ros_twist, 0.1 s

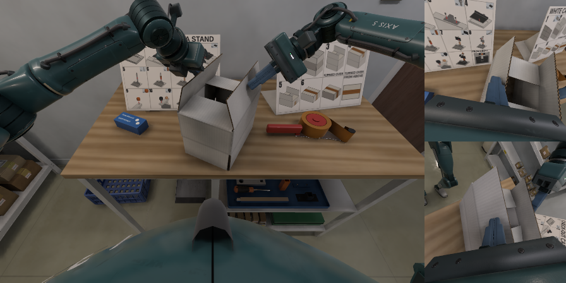R 545 -110 1102, -14 75 -64, 33 65 69, 0. L 601 43 1107, 60 -32 -73, -39 -92 8, 0. Base. Head 0 48. Camera 108 0 1354, 67 0 -74, 0 -100 0

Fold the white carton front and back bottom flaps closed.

right_twist: {linear: {x: 0.000, y: 0.000, z: 0.000}, angular: {x: 0.00, y: 0.00, z: 0.00}}
right_gripper: {position: 0.004}
left_twist: {linear: {x: 0.000, y: 0.000, z: 0.000}, angular: {x: 0.00, y: 0.00, z: 0.00}}
left_gripper: {position: 0.001}
cmd_vel: {linear: {x: 0.000, y: 0.000}, angular: {z: 0.00}}
head: {pan: 0.00, tilt: 0.00}
